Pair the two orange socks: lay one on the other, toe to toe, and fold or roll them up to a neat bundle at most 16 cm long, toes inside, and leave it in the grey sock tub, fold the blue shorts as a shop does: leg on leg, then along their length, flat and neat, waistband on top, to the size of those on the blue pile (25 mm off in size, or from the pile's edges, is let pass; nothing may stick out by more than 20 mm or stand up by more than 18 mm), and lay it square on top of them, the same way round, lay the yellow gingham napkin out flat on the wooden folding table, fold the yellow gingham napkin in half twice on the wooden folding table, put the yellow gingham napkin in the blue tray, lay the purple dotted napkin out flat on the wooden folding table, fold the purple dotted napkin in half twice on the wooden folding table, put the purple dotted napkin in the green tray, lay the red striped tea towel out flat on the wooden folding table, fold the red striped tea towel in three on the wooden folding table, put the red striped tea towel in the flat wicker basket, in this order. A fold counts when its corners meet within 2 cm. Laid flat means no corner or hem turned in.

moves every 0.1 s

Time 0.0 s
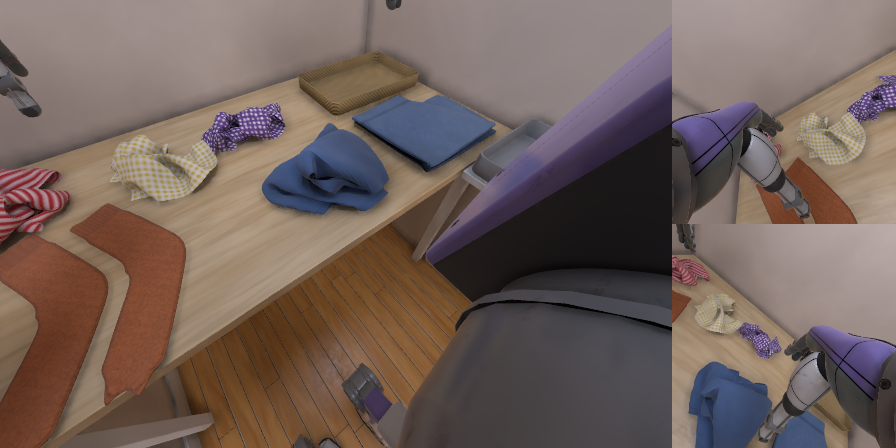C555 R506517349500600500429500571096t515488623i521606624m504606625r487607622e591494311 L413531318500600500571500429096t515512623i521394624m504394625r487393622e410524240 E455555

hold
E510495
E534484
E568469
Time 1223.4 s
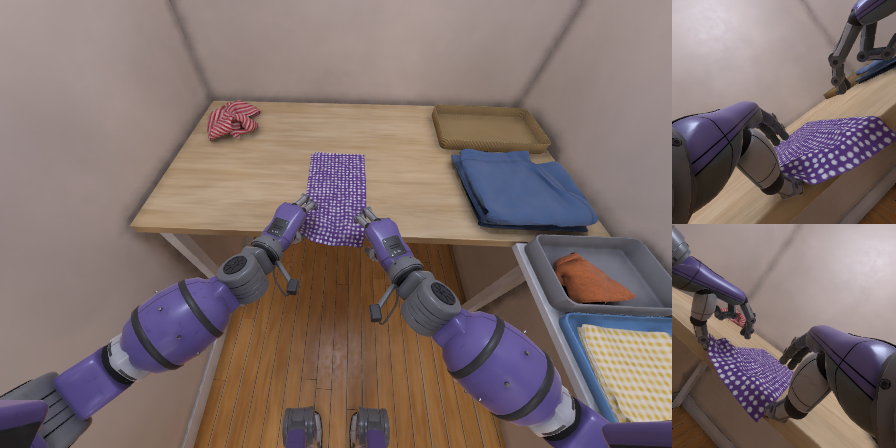C554 R517617325478576561474435571059t515509625i523584625m506584625r490540566e588594226 L483620337524576560472565430060t515491625i524416625m506416625r490460566e410591239 E500554

L501509494
L501509494e503503493
L501508494e502503493
L501508493e503503492
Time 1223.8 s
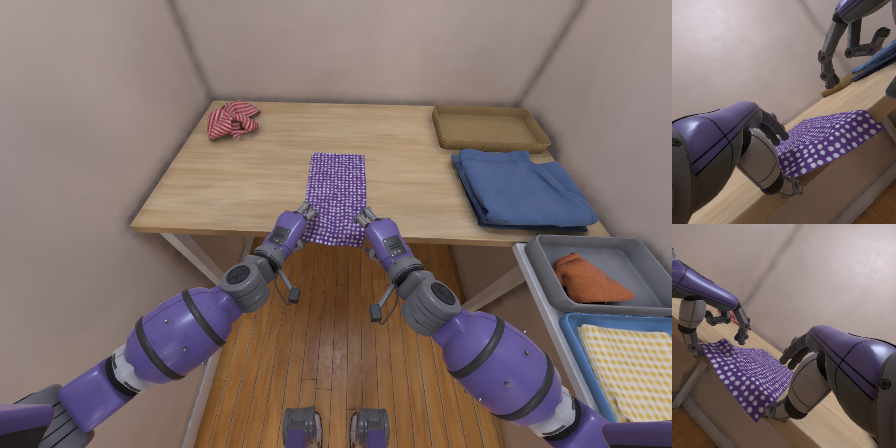C554 R517617325478576561474435571059t515509625i523584625m506584625r490540566e588594226 L483624335524576561472565430060t515491625i524416625m506416625r490460566e412592236 E500554

L501508493e504504491
L501507493e504503491
L501506494e503503492
L500504496e502502495
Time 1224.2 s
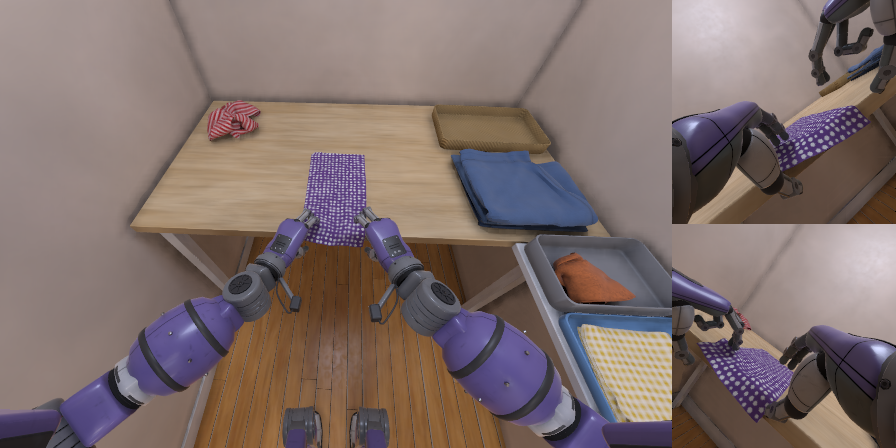C554 R517617326478576561474435571059t515509625i523584625m506584625r490540566e588594226 L483627332524576561472565430060t515491625i524416625m506416625r490460566e413594233 E500554

hold
hold
hold
L504502500500501500500t500505500i500495500m500495500
L507503499
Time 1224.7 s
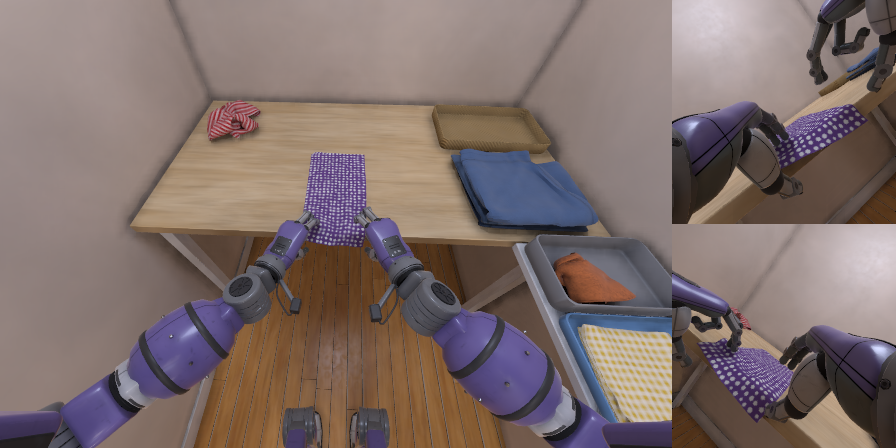C554 R517617325478576561474435571059t515509625i523584625m506584625r490540566e588594226 L484628331525576560472565430063t515492625i524414626m506415625r490460566e414594232 E500554

L511505499500502500500m500496500
L513506499500502500500
L513504502500502500500
L511503504
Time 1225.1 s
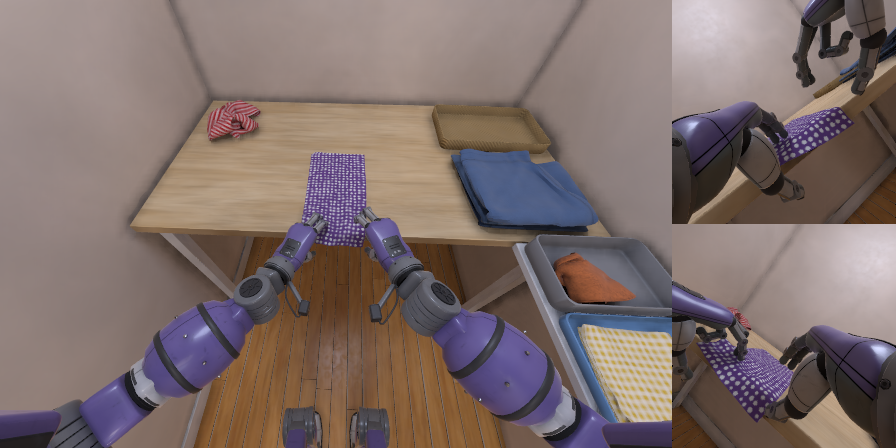C554 R517617325478576561474435571059t515509625i523584625m506584625r490540566e588594226 L489630331526576560470565430070t515496625i524411626m506411625r490460566e417596233 E500554

L509502506
L507501508
L506500509
L506500509
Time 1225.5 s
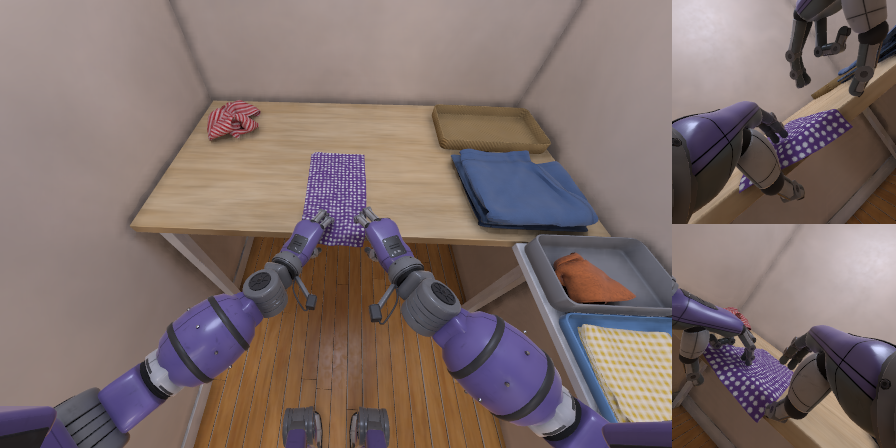C554 R517617325478576561474435571059t515509625i523584625m506584625r490540566e588594226 L492630335526576560469565431070t515496625i524411625m506411625r490460566e420597236 E500554

L505500507
L504500505
L502500503
hold
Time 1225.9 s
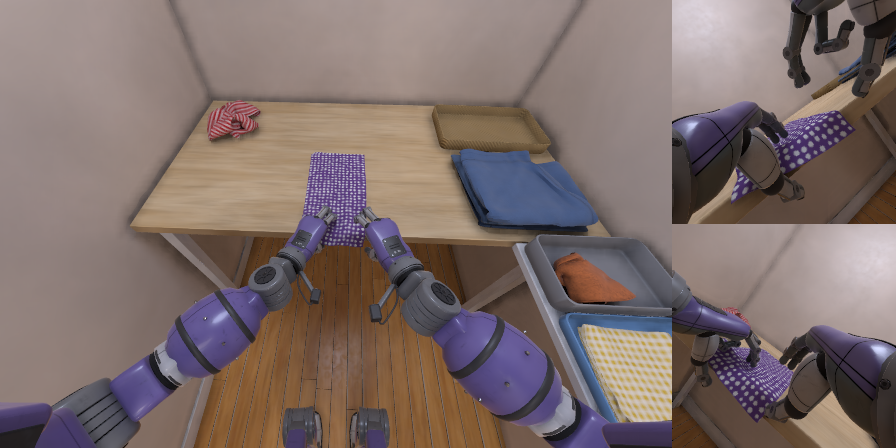C554 R517617325478576561474435571059t515509625i523584625m506584625r490540566e588594226 L494630337526576560469565431070t515496625i524411625m506411625r490460566e422597239 E500554

hold
L499498499t500499500i500502500m500503500
L499495498t500494500i500508500m500508500
L498494497t500490500i500512500m500512500
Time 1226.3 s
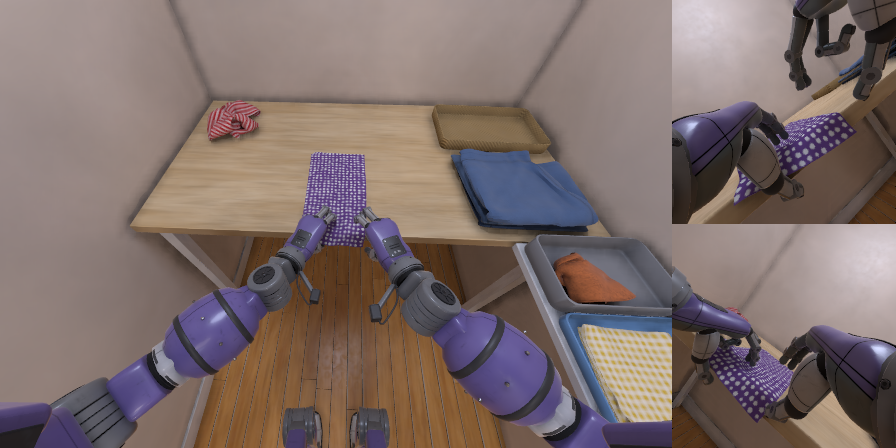C554 R517617325478576561474435571059t515509625i523584625m506584625r490540566e588594226 L494629336526576560469565431061t515492625i524416626m506417625r490460566e421597239 E500554

L498494497t500490500i500512500m500511500
L498494497t500491500i500505500m500505500
L499494498t500500499
L499494498t500494499i499505499m500505499r500500498
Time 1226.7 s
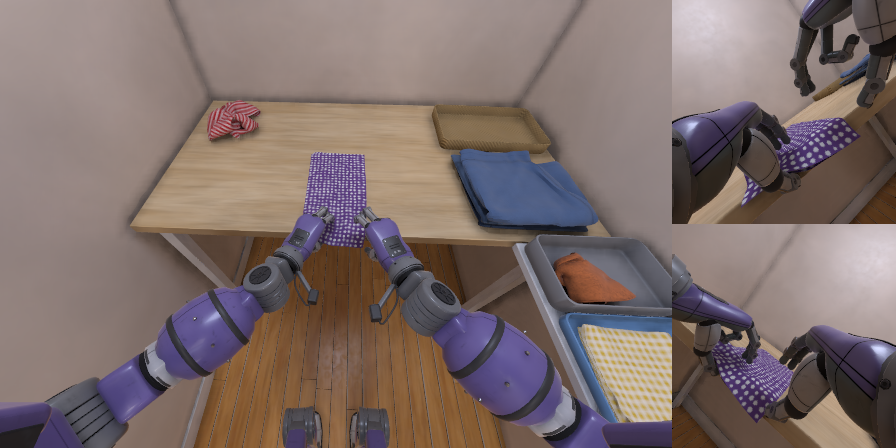C554 R517617325478576561474435571059t515509625i523584625m506584625r490540566e588594226 L493626335526576560469565431045t515484624i524424626m506424625r490460566e419596239 E500554

L498495498t500497500i500502500m500501500r499500500e494496502
L499496499t500494500i500503500m500503500r500500499e495497502
Lt499500500i500498500m500499500r500500501e498499501
L500500500t500501500m500499500
hold
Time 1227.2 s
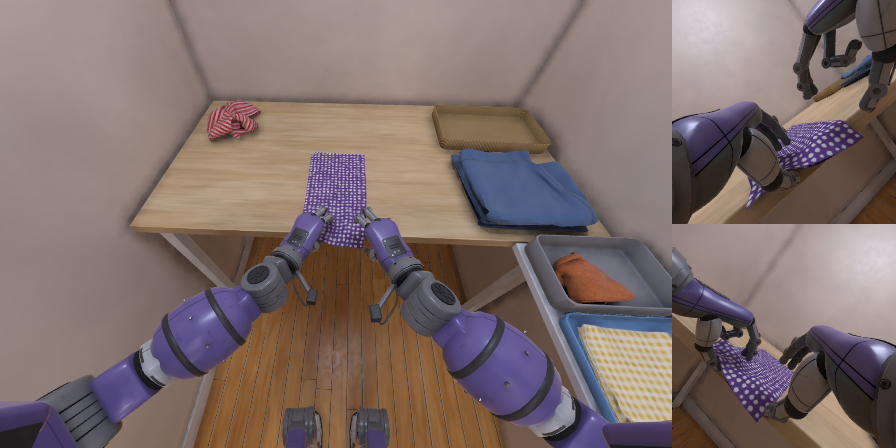C554 R517617325478576561474435571059t515509625i523584625m506584625r490540566e588594226 L493625335526576560469565431040t515481624i524426625m506426625r490460566e417595239 E500554

hold
L500502500t500503500i500497500m500497500
L499505500500499500500t500509500i500492500m500491500
L498507501500498500500t500514500i500487500m500486500
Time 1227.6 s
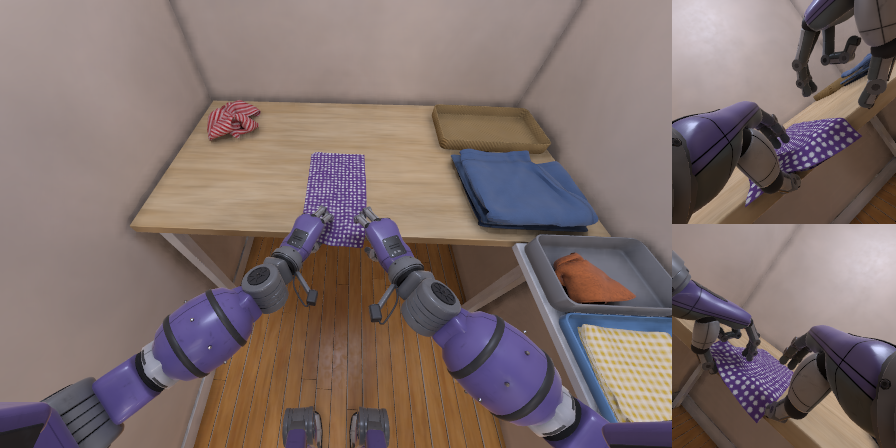C554 R517617325478576561474435571059t515509625i523584625m506584625r490540566e588594226 L492627335526576560470565430052t515487624i524420625m506420625r490460566e418595239 E500554

L497507500500498500500i500489500
L494506499m500494500
L491504498500499500500
L488502496
